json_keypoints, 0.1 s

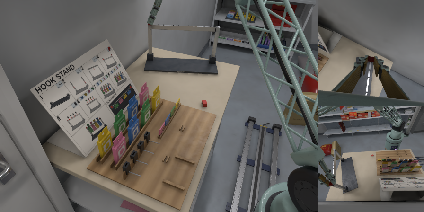R 837 -672 1111, 35 13 -93, 34 -94 0, 24. Base. Camera 293 427 1529, 31 -70 -64, -91 -42 1
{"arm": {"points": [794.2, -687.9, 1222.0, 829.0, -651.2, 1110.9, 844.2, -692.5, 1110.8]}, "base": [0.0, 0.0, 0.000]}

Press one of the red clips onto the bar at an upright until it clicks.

{"arm": {"points": [793.8, -688.1, 1215.9, 830.2, -656.0, 1104.8, 842.1, -688.3, 1104.7]}, "base": [0.0, 0.1, 0.000]}
